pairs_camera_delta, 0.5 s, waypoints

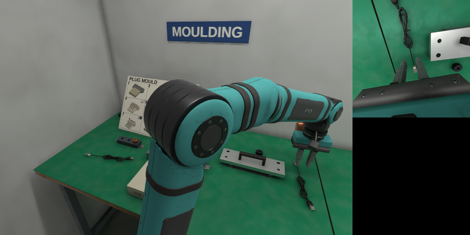R 479 168 741, 3 88 48, -95 -13 29, 25. Base. Camera 1382, -3 -88 -48

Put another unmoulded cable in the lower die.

position x=+2 y=+26 z=+15 rotation rx=+0.0 ry=+0.1 rz=-0.1 | base forward=+0 left=+0 turn_left=+0.0
